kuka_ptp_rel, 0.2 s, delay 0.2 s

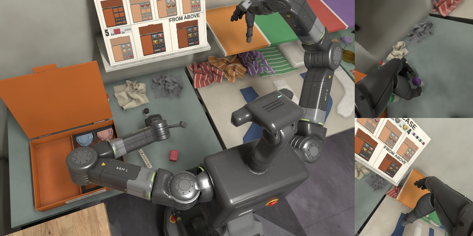R joints 129 30 -68 81 -96 111 -130, 471 -150 1306, 0 0 -100, 100 0 0, 96, tips 15 -12 123, 21 106 124, 4 106 125, -13 107 122, -28 104 102. L joints 91 59 -106 136 37 -70 84, 399 187 849, 0 0 -100, -100 9 0, 24, tips 15 -19 124, 15 -73 125, 6 -44 74, -10 -40 66, -22 -39 59. Torso joints 249. Base. Camera -132 360 1901, 46 -23 -86, -34 -94 7

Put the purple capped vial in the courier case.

L: GRIP(15.3)
L: SET_thumb({thumb_x 0.0, thumb_y -1.4, thumb_z 0.0})
L: SET_index({index_x 0.1, index_y 2.9, index_z 0.0})
